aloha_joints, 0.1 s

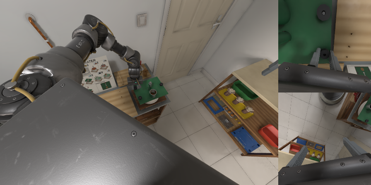R joints 130 25 -129 84 -75 38 142, 577 -290 537, 0 0 -100, 0 100 0, 110. L joints 84 35 -128 96 -49 -9 -170, 477 304 130, 0 0 -100, -65 76 0, 27. Torso joints 917. Base. Head 32 59. Camera 107 36 817, 43 27 -86, 53 -85 0
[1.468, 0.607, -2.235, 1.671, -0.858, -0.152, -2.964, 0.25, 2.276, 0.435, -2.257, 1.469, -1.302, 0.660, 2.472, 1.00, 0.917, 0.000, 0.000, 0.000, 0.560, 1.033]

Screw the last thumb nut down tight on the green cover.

[1.467, 0.607, -2.235, 1.670, -0.858, -0.151, -2.966, 0.38, 2.276, 0.434, -2.258, 1.468, -1.302, 0.660, 2.472, 1.00, 0.917, 0.000, 0.000, 0.000, 0.558, 1.033]
